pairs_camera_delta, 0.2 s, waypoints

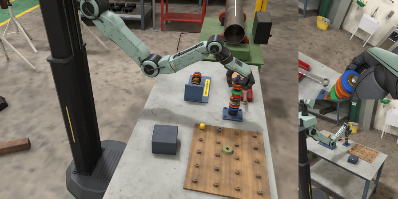R 439 -73 1363, 9 74 66, 96 12 -27, 49, tips 20 20 149, 31 88 150, 8 89 150, -13 51 67. Base. Camera 894, -2 -83 -56

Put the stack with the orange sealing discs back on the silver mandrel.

position x=+0 y=+8 z=+6 rotation rx=+0.1 ry=+0.8 rz=+0.1 grip=-14 thumb thumb_x=+0 thumb_y=+8 thumb_z=-1 index index_x=-1 index_y=-4 index_z=+0 middle middle_x=+0 middle_y=-4 middle_z=-1 ring ring_x=+0 ring_y=+0 ring_z=+0
